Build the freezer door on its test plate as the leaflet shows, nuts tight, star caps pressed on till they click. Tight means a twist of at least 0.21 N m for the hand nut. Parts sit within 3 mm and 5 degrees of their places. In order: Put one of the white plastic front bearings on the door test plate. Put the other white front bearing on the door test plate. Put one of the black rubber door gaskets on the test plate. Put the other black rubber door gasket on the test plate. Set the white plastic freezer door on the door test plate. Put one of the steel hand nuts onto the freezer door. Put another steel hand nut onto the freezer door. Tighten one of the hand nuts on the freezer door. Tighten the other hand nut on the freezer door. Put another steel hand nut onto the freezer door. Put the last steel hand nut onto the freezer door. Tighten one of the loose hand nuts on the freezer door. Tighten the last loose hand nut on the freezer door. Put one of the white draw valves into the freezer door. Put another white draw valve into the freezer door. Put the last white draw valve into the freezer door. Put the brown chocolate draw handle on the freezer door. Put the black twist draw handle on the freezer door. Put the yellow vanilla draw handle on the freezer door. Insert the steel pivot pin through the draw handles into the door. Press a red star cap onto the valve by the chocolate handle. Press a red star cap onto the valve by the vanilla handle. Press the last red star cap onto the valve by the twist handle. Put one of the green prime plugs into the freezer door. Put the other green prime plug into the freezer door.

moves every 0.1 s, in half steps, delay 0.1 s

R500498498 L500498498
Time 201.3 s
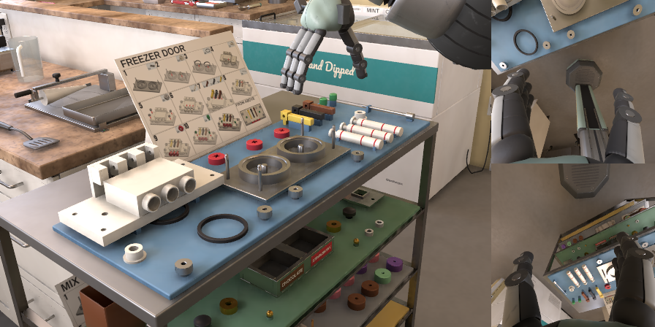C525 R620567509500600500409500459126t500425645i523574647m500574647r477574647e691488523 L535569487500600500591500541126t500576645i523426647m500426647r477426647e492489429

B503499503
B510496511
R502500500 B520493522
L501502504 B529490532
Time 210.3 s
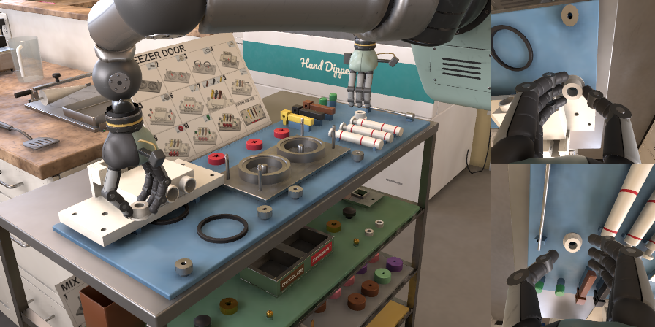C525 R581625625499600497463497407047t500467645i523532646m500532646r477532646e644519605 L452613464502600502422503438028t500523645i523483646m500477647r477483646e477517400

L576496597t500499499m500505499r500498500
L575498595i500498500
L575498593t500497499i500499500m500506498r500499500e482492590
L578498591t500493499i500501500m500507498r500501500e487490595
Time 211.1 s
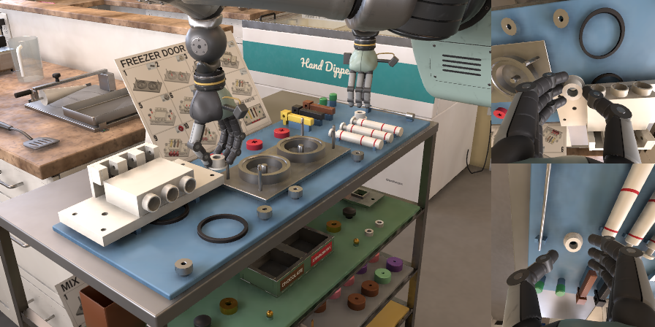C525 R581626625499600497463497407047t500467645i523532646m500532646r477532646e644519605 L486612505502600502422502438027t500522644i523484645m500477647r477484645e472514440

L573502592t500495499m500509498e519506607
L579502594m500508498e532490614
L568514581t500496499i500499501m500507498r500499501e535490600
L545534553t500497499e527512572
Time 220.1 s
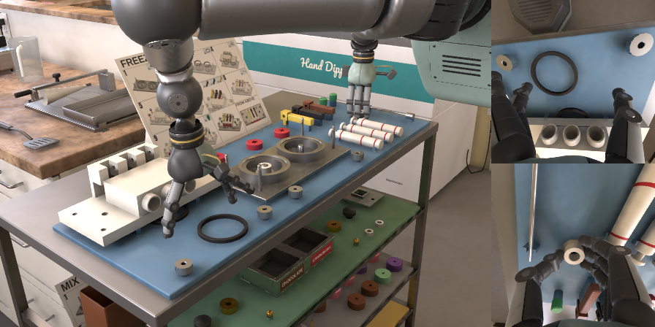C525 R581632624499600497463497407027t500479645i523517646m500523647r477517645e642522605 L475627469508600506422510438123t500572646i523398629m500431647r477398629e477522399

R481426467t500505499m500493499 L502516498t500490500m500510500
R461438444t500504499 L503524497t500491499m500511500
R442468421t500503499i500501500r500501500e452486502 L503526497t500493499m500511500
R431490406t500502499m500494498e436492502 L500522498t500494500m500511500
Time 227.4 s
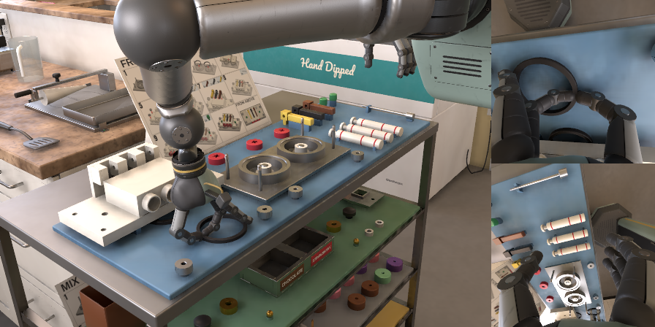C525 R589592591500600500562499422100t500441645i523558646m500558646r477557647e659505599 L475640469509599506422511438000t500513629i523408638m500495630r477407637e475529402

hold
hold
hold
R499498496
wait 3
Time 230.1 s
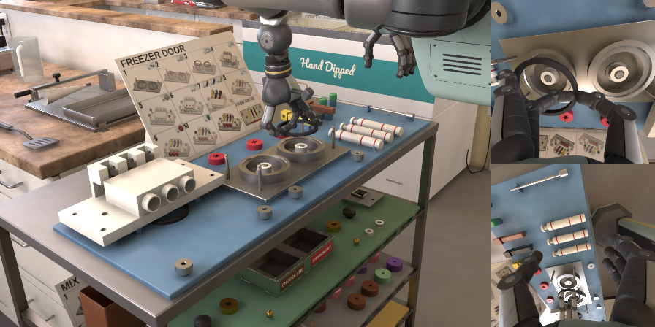C525 R589592591500600500562500422100t500441645i523558646m500558646r477557647e659504600 L521620550509599506422510438000t500513629i523408638m500495631r477407638e487523481

L500524498
L499516496
Lt500486490i500503502m500518486r500504503
hold
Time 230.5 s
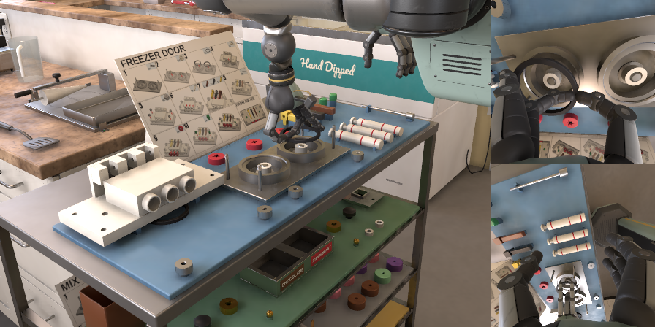C525 R588592590500600500562500422100t500441645i523558646m500558646r477557647e659504600 L522626552509599506422511438000t500513629i523408638m500495631r477408638e489527484

L502498498
hold
hold
hold
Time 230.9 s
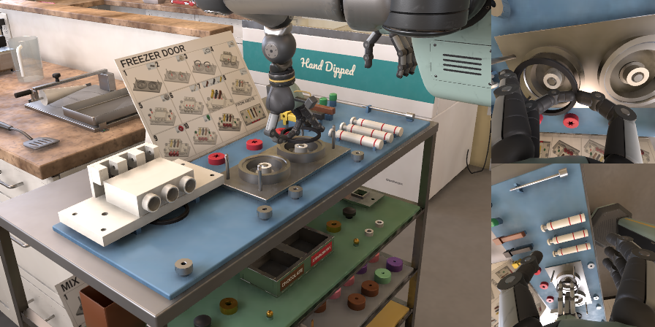C525 R589592591500600500562500422100t500441645i523558646m500558646r477557647e659504600 L522626552508599506422511438000t500513629i523408638m500495631r477408638e489527484

L497498493
L497500493
L497500493
hold
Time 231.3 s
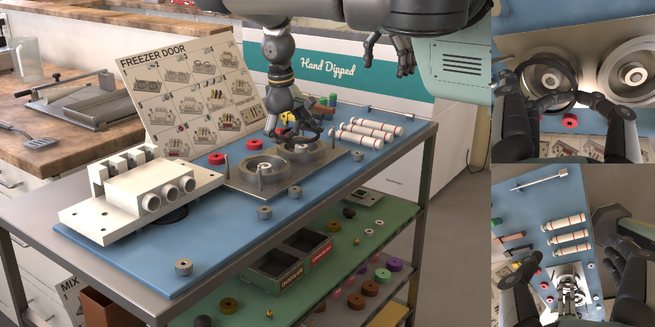C525 R589592591500600500562500422100t500441645i523558646m500558646r477557647e659504600 L521626551508599506422511438000t500513629i523408638m500495631r477408638e489527483

hold
hold
L505508497
L509520498e508506510
L507522497e508506512
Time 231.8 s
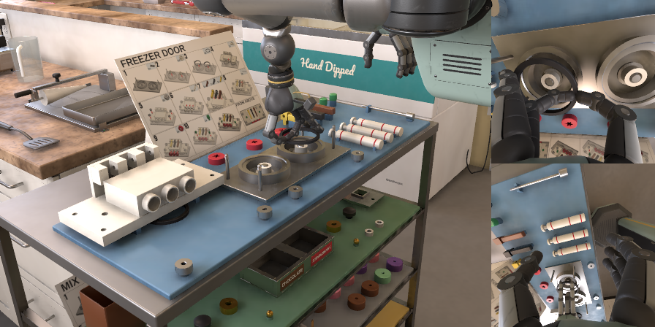C525 R589592591500600500562500422100t500441645i523558646m500558646r477557647e659504600 L522628551509599506422511438000t500513629i523409638m500495631r477408638e489528484

L501516496e503514505
L499512496e502512502
L498508498
hold
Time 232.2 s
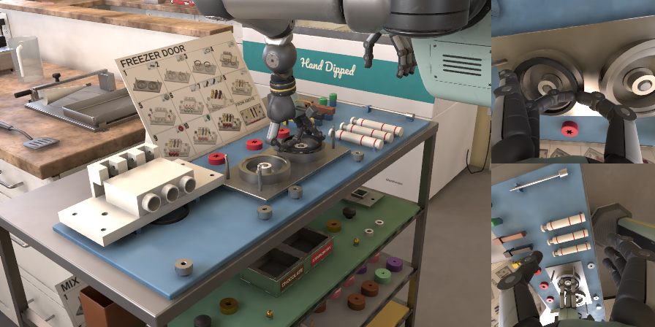C525 R589592591500600500562499422100t500441645i523558646m500558646r477557647e659504600 L522631551509599506422510438000t500513629i523409638m500495631r477408638e490529484

hold
hold
L500502500m500518487
Lt500489493i500499500m500514491r500501501
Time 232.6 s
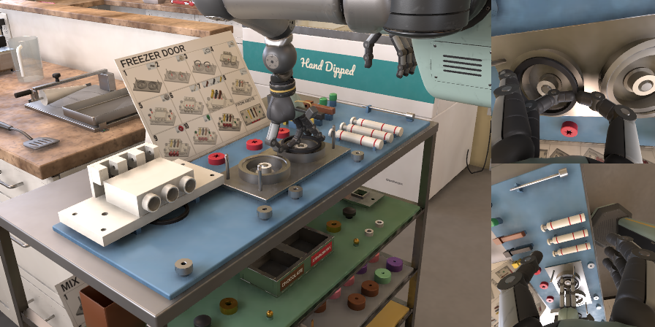C525 R589592591500600500562500422100t500441645i523558646m500558646r477557647e659504600 L522631551508599506422510438000t500513629i523409638m500495631r477408638e490530484

L500502500t500496498i500501500m500505497
Lt500501500i500501500m500500501r500501500
Li500502502m500499500r500501500
Lt500501500i500500501
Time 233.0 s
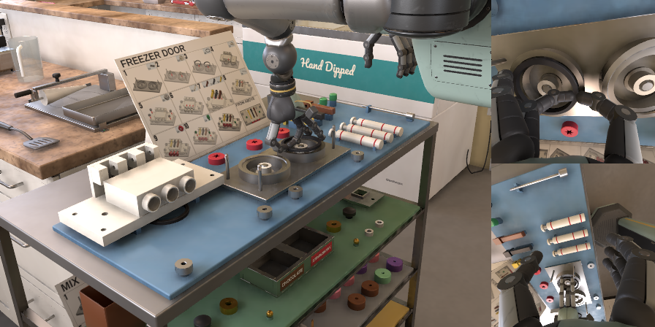C525 R589592590500600500562500422100t500441645i523558646m500558646r477557647e659504600 L522631551508599506422510438002t500514629i523408637m500494631r477409639e490530485

Lt500501500i500503502m500499499r500498499
Lt500504500i500501501m500497499r500498499
Lt500508501i500496497m500490499r500498498
Lt500509502m500490500r500491493
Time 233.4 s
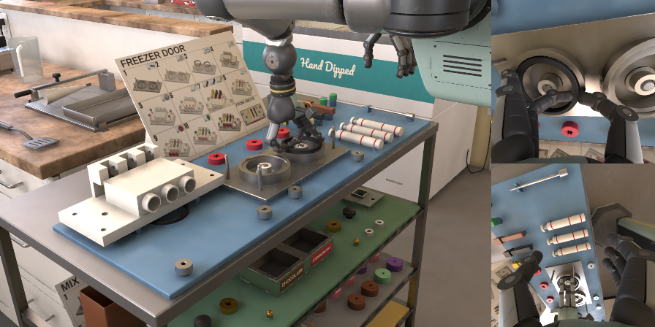C525 R589592591500600500562499422100t500441645i523558646m500558646r477557647e659504600 L522632552509599506422511438008t500516628i523410639m500490630r477409639e490530485

Lt500509502i500491493m500493500r500490492
L499500496i500492494r500491493
Lt500506502i500493494r500495496
L499498496r500497497
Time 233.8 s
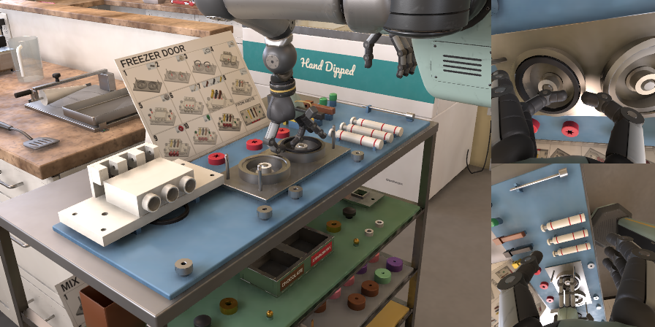C525 R589592591500600500562500422100t500441645i523558646m500558646r477557647e659504600 L522632552508599506422511438020t500521628i523402633m500484630r477400631e490530485

L501482496i500496496
L501466496t500502502
L503462497t500497500m500501500
L503468497t500494499r500497498
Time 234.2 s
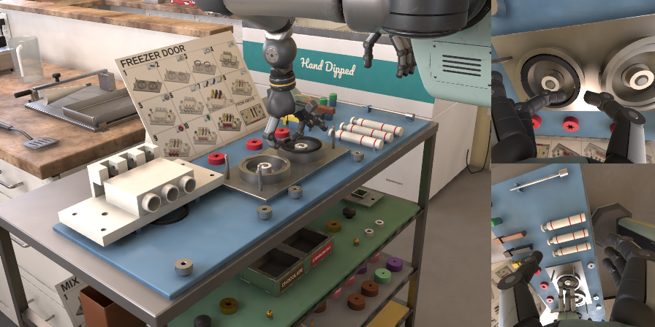C525 R589592591500600500562499422100t500441645i523558646m500558646r477557647e659504600 L522626552508599506422511438023t500524630i523398629m500484630r477401632e489527484

L501478496t500494499
L498486498r500497497
L498492498t500497500
hold
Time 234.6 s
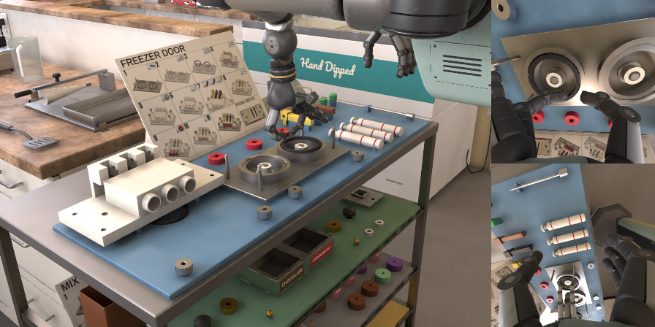C525 R589592591500600500562500422100t500441645i523558646m500558646r477557647e659504600 L522623552509599506422511438017t500519629i523397629m500484630r477398630e489525484

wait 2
Lt500502502i500501501m500497503r500501501
Lt500514512i500508507m500486512r500508507
Lt500533518i500518513m500465518r500518513
Lt500548514i500524515m500453513r500524515
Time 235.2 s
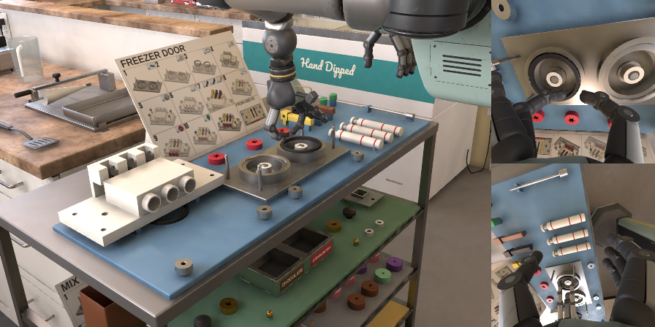C525 R589592591500600500562500422100t500441645i523558646m500558646r477557647e659504600 L522623552509599506422511438023t500521633i523399631m500480635r477399631e489525484

Lt500542505i500521511m500458504r500521511
Lt500527499i500513506
Lt500515497m500489498
Lt500508498m500496499
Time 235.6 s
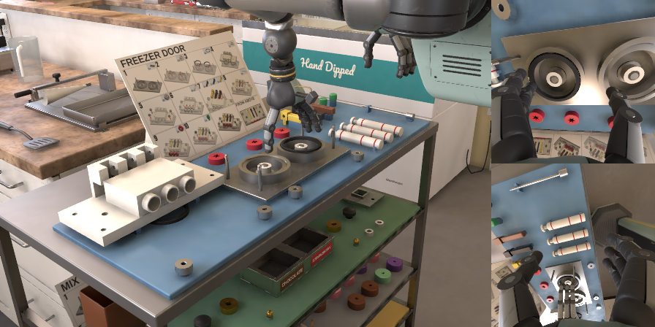C525 R589592591500600500562499422100t500441645i523558646m500558646r477557647e659504600 L522623552509599506422511438123t500570647i523425646m500429647r477425646e489525484

hold
L501486496
L499462496
L480448481500510500500
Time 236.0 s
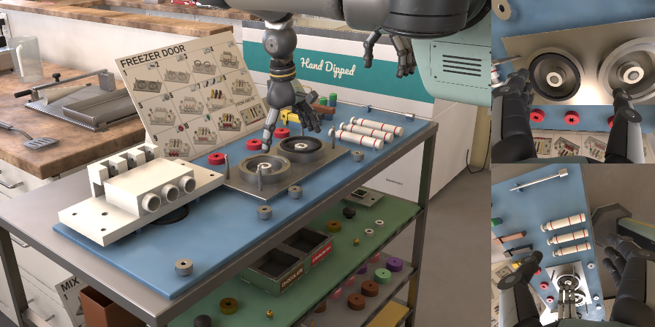C525 R589592591500600500562499422100t500441645i523558646m500558646r477557647e659504600 L522621552508599506422511438126t500576645i523426646m500427647r477426646e489523483

L448448459500528500500
L422456439500544498500e463458436
L406470425500552498500e463462428
L403482423500552498500e470470432
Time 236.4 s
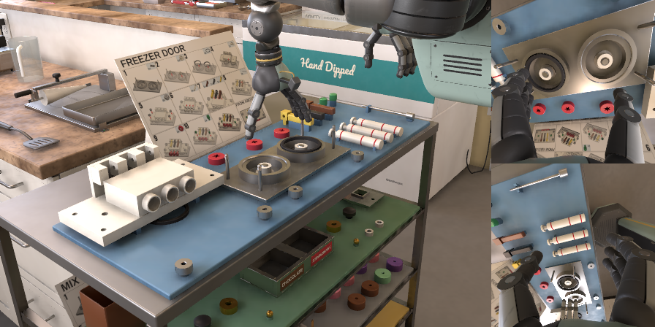C525 R589592591500600500562499422100t500441645i523558646m500558646r477557647e659504600 L512611544510599505411511455126t500576645i523426646m500427647r477426646e483516474

L400486424498554498500e476472435
L402484426498554498500e482474443
L406482427500554500500e487474448
L406484425500554500500e492476455
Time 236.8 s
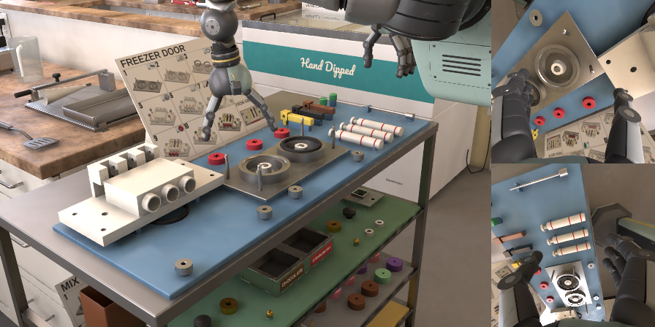C525 R589592591500600500562500422100t500441645i523558646m500558646r477557647e659504600 L488607526513599500401513498126t500576645i523426646m500427647r477426646e476508455

L402486426500556498500e496476464
L398484426500554498500
L398482424500554500500
L407486430498552500500
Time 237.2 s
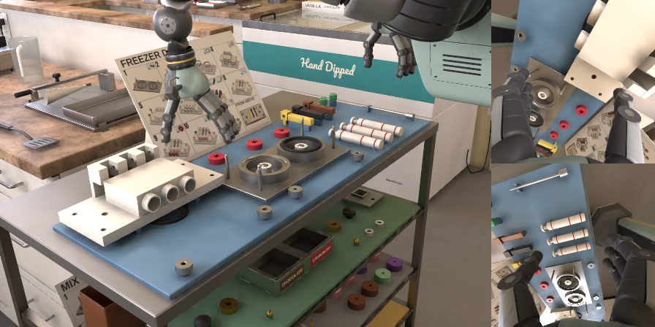C525 R589592590500600500562500422100t500441645i523558646m500558646r477557647e659504600 L466604510513599495409514539126t500576645i523426646m500427647r477426646e475503446

L416488436498546500500
L439498453500534500500
L463512471500522500500
L485520486500510502500
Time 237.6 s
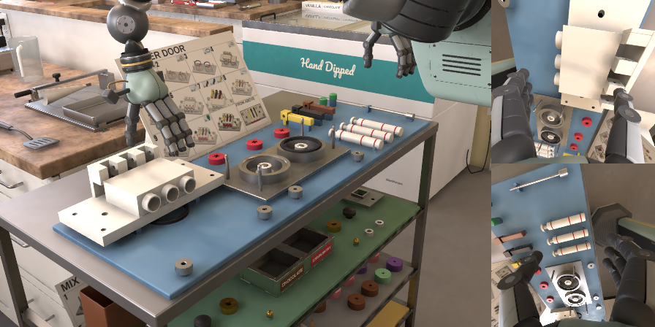C525 R588592590500600500562500422100t500441645i523558646m500558646r477557647e659504600 L449603498512599491425515564126t500576645i523426646m500427647r477426646e475502445

L497518495
L501510496
L502504498500500500500
L502500498
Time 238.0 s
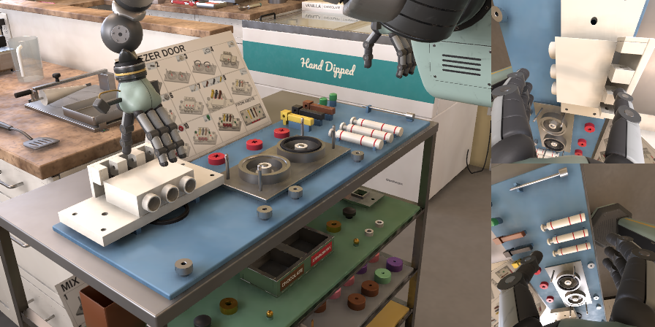C525 R588592590500600500562499422100t500441645i523558646m500558646r477557647e659504600 L448607497511599490427515566126t500576645i523426646m500427647r477426646e475503445

hold
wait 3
L504498499
hold
hold
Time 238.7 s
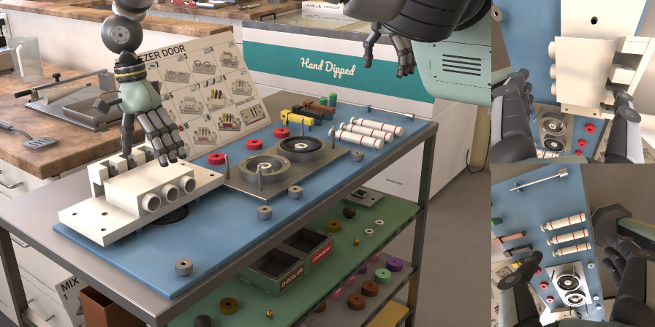C525 R588592590500600500562500422100t500441645i523558646m500558646r477557647e659504600 L448607497511599490427515566126t500576645i523426646m500427647r477426646e475503445

hold
L500514498
L500532500500498500500
L500540500e495538515
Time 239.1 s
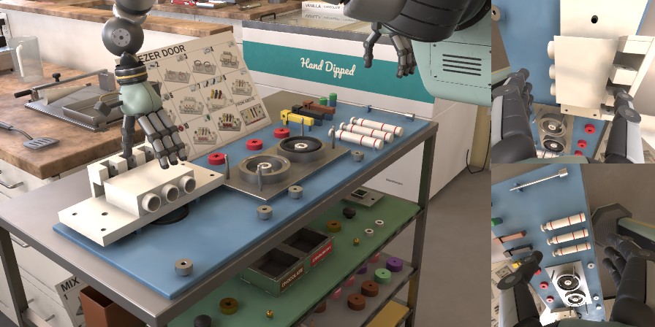C525 R589592590500600500562500422100t500441645i523558646m500558646r477557647e659504600 L448609497511599490426515566126t500576645i523426646m500427647r477426646e475504446

L500538500e493542511
L498536498e495534511
L500534498e497528512
L502528498
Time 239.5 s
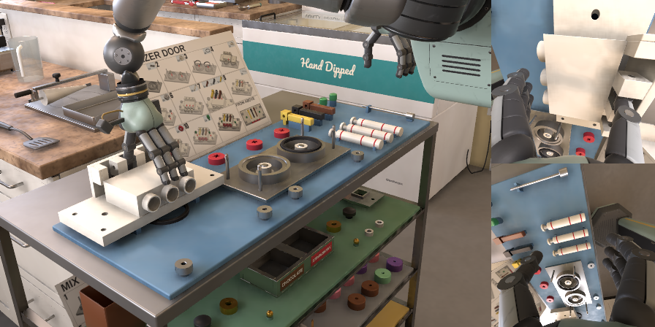C525 R588592590500600500562500422100t500441645i523558646m500558646r477557647e659504600 L447617498512599490426515566126t500576645i523426646m500427647r477426646e474511447

L504520499
L502514498
L503512497
L503506497
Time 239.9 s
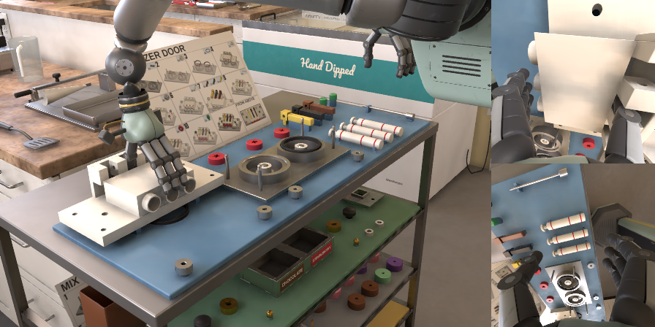C525 R589592590500600500562500422100t500441645i523558646m500558646r477557647e659504600 L448622498512599490426515565126t500576645i523426646m500427647r477426646e473515448

L502502498
Lt500499500
Lt500498500i500502500m500501500r500502500
Lt500495500i500506500m500504500r500506500
Lt500495500m500504500
Lt500496500i500505500m500504500r500505500
Lt500497500i500505500m500499500r500505500
Lt500502500i500505500r500505500
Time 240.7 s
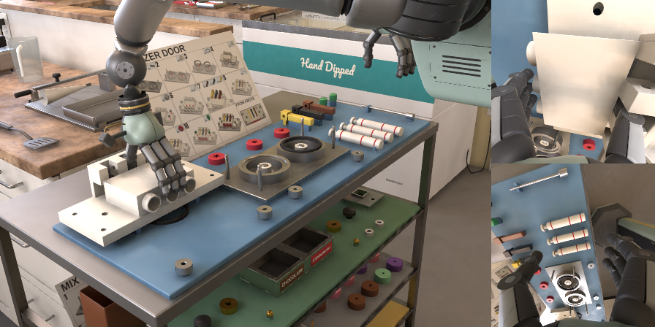C525 R588592590500600500562500422100t500441645i523558646m500558646r477557647e659504600 L448623498512599490426515565123t500570645i523433647m500430646r477433647e473515448

Li500505500r500505500
Li500505500r500505500
Li500505500r500505500
Li500505500r500505500
Li500505500r500505500
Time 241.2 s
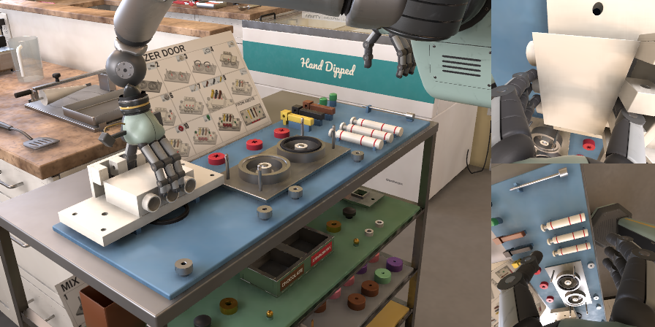C525 R588592590500600500562500422100t500441645i523558646m500558646r477557647e659504600 L448623498512599490426515565126t500573645i523442647m500428647r477442647e473515448

Li500505500r500505500
Li500505500r500505500
Li500505500r500505500
Lt500498500i500501500r500501500
Lt500488503i500504501m500505502r500504501
Lt500478504i500510501m500510503r500510501
Lt500472504i500515501m500514504r500515501
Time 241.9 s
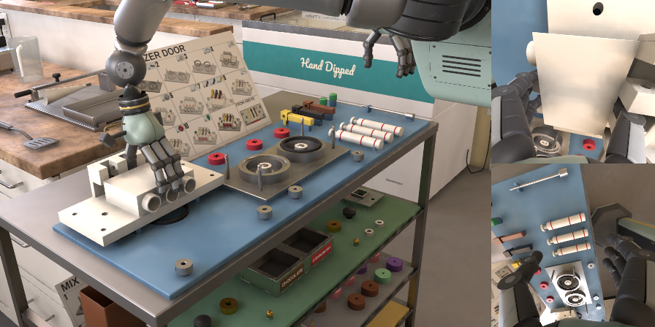C525 R588592590500600500562500422100t500441645i523558646m500558646r477557647e659504600 L448623498512599490426515565120t500567646i523446647m500429647r477446647e473515448

Li500516500m500515503r500516500
Lt500477502i500518500m500517503r500518500
Lm500518503r500519500
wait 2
L502486498
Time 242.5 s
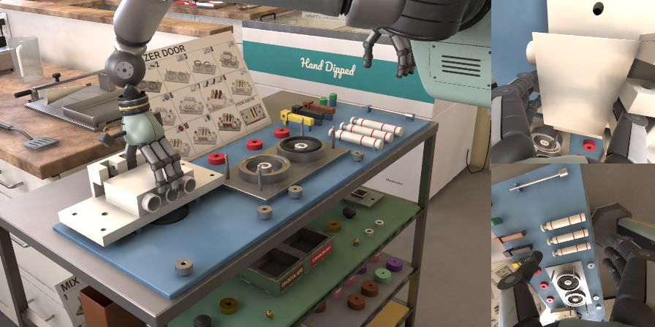C525 R588592590500600500562500422100t500441645i523558646m500558646r477557647e659504600 L448623498512599490426516565116t500565646i523447647m500431647r477447647e473516448

L503474497
L502454498m500515504r500517500
L504432501
L514406501t500475503i500514500m500514503r500514500
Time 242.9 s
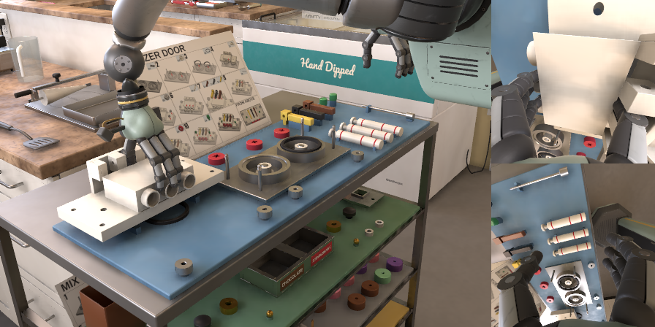C525 R588592591501600500562499422100t500441645i523558646m500558646r477557647e659505599 L448619497513599489426517566117t500565645i523447647m500431647r477447647e473514447

L528402494
L554426488
L578458481
L589474479e499488459
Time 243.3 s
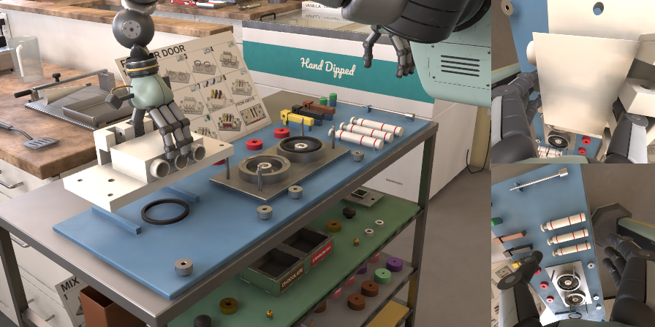C525 R588592590500600500562499422100t500441645i523558646m500558646r477557647e659505599 L459603495512599490426516565116t500564646i523447647m500430647r477447647e474504437

L593480478e501490461
L595484478e501494467
L593482480e503494478
L591478480e503492478
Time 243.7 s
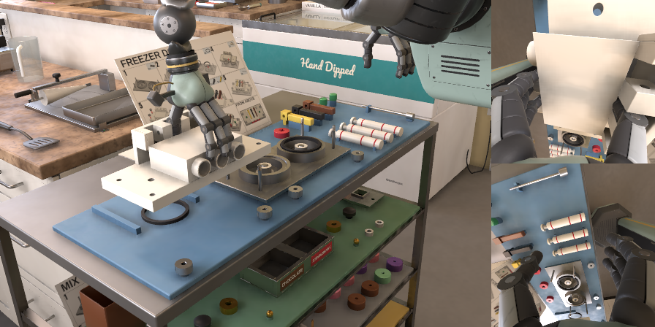C525 R588592590501600500562499422100t500441645i523558646m500558646r477557647e659504599 L479601490512599489426516565116t500564646i523447647m500430647r477447647e474503429

L589480477e504494484
L583480480e503494488
L574480482e503494495
L555482486e503494497
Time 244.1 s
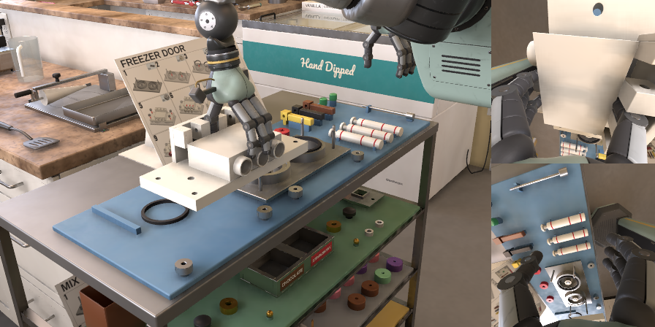C525 R588592590501600500562499422100t500441645i523558646m500558646r477557647e659504600 L497599486512599490426516566116t500564646i523447647m500430647r477447647e474502426

L537486490e502498500
L524488495e502498502
L515490497e503494505
L508488500e503494505
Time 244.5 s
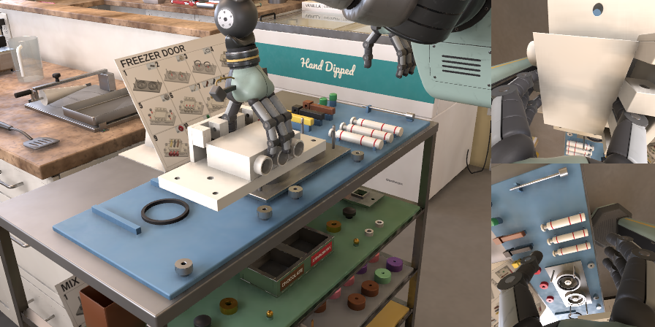C525 R588592590501600500562499422100t500441645i523558646m500558646r477557647e659504600 L502599485512599489426516565116t500564646i523447647m500430647r477447647e474502426

L504488499e502496500
Le502498500
L502490498503500503500
hold
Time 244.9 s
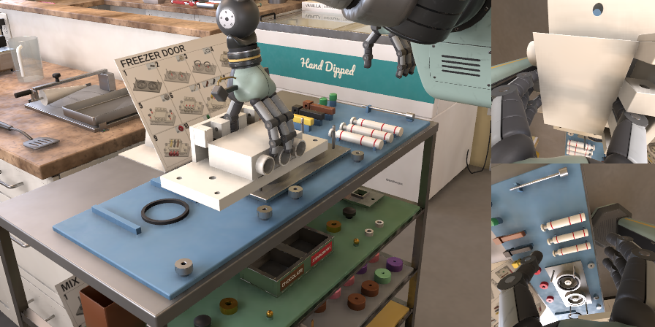C525 R588592590501600500562499422100t500441645i523558646m500558646r477557647e659504600 L503599485512599490426516566116t500564646i523447647m500430647r477447647e474502426

hold
B500501500
B500508500
B500520500
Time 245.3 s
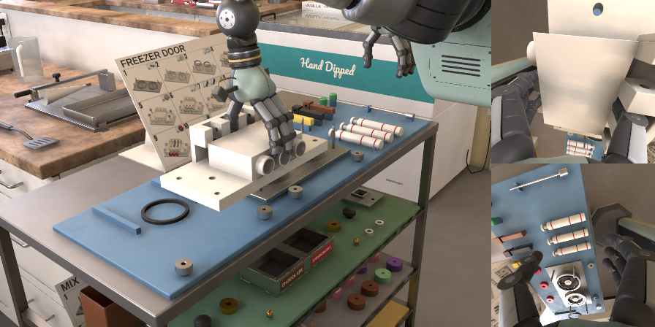C525 R588593590500600500562499422100t500441645i523558646m500558646r477557647e658504599 L503599484512599490426516566116t500564646i523447647m500430647r477447647e473502425

B500535500
L493492486503500503500 B499547500
L491492486 B499555500
B500558500
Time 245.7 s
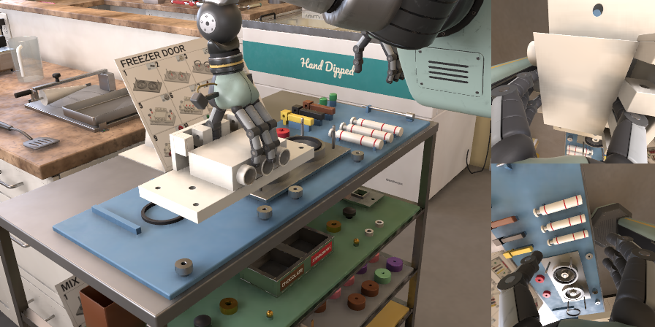C525 R575592575501600500562499422100t500441645i523558646m500558646r477557647e645504584 L490599469512599490426515566116t500564646i523447647m500430647r477447647e461502410

B500558499
B499551499
R511502507500500502500 B499543500
B500532500
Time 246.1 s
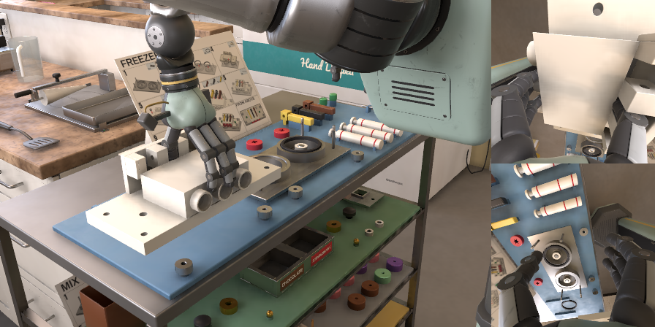C525 R560592557501600500562500422100t500441645i523558646m500558646r477557647e631505567 L474599451512599490426515566116t500564646i523447647m500430647r477447647e446502394

B500518500
hold
hold
hold
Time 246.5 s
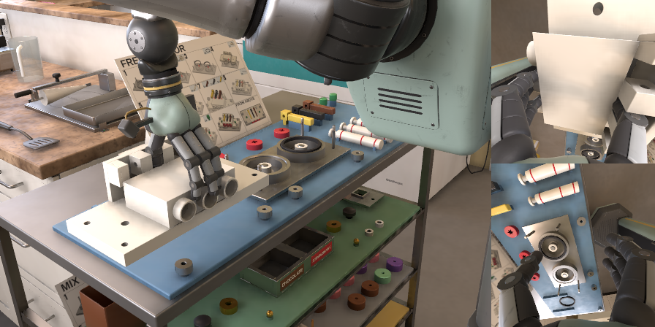C525 R557592554500600500562500422100t500441645i523558646m500558646r477557647e628505563 L471599448512599490426515566116t500564646i523447647m500430647r477447647e443502390

hold
hold
hold
hold
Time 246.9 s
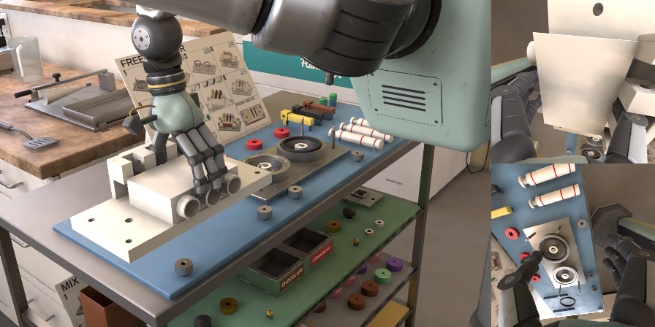C525 R557592554500600500562500422100t500441645i523558646m500558646r477557647e628505563 L472599449512599490426515566116t500564646i523447647m500430647r477447647e443502390

hold
hold
Rr500501500 L504488501
Rt500498500i500506500m500502500r500507499
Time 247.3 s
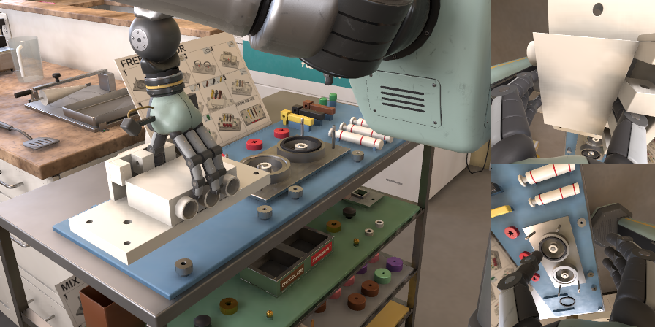C525 R557592554500600500562500422100t500441645i523558646m500558646r477557647e628505563 L472599449512599490426515566116t500564646i523447647m500430647r477447647e443502390

Rt500492501i500516498m500507501r500521496
Rt500489501i500530492m500512501r500533490 Lt500477503i500515500m500516504r500516500
Rt500490500i500534486m500513500r500533487
Rt500491499i500526486r500522488
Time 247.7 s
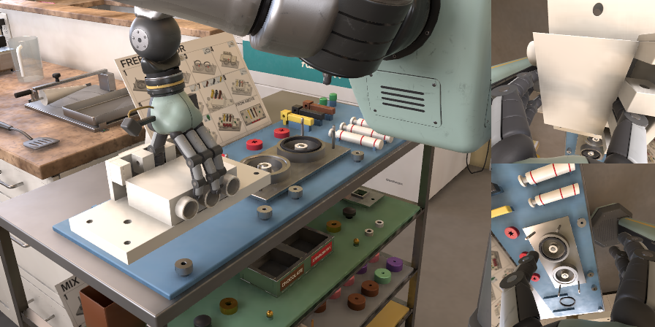C525 R557592554500600500562500422122t500431646i523587640m500570647r477590639e628505563 L471599448512599490426515566116t500564646i523447647m500430647r477447647e443502390

Ri500514490r500511492
Rt500496499i500507494r500505496
Rr500504497
B500501500
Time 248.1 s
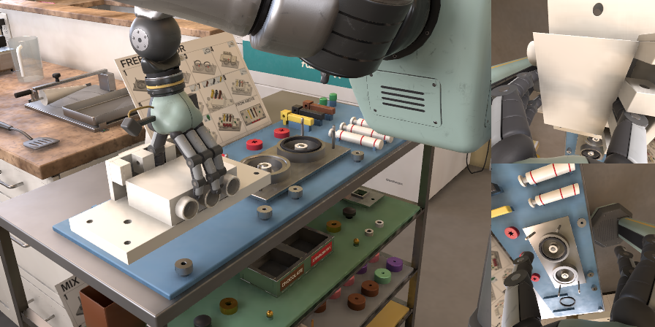C525 R557592554500600500562500422126t500425645i523602630m500574647r477599632e628505563 L472599449512599490426515566116t500564646i523447647m500430647r477447647e443502390

Rr500504497 B500508500
B500523500
B500538500
B500547500
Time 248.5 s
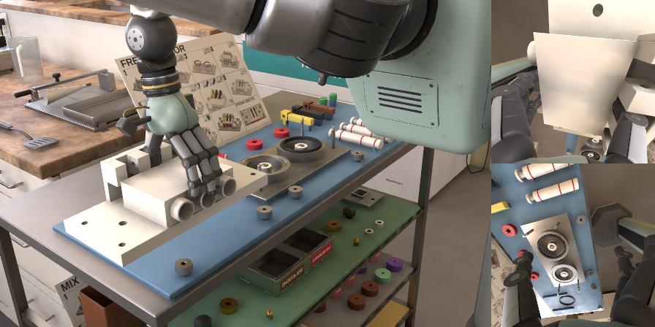C525 R553593549500600499562500422126t500425645i523602629m500574647r477601630e622504557 L467599444511599490426515566116t500564646i523447647m500430647r477447647e437502383

Rr500502498 B500550500
B500544500
B500530500
B500513500
